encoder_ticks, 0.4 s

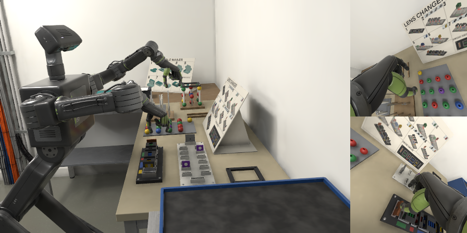R joints 97 3 -94 109 -121 90 -79, 402 100 101, 0 1 -100, 99 12 0, 36, tips 15 12 124, 15 81 125, 6 44 74, -10 41 63, -22 40 58. L joints 103 81 -75 111 72 -93 50, 440 431 239, 0 -1 -100, -91 -41 0, 37, tips 15 -11 124, 15 -82 125, 7 -44 74, -10 -40 66, -22 -39 59. Torso joints 378. Base. Camera 621 -1191 558, -11 95 -29, 99 9 -6
3157,2084,974,3285,672,3070,1144,36,15,12,124,15,81,125,6,44,74,-10,41,63,-22,40,58,3219,2967,1197,3311,2873,995,2620,37,15,-11,124,15,-82,125,7,-44,74,-10,-40,66,-22,-39,59,378,0,0,2048

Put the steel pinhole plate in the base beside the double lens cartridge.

3144,2011,966,3008,679,2958,972,36,15,12,124,15,81,125,6,44,74,-10,41,66,-21,40,60,3219,2967,1197,3311,2873,994,2621,37,15,-11,124,15,-82,125,7,-44,74,-10,-40,66,-21,-39,59,378,0,0,2048
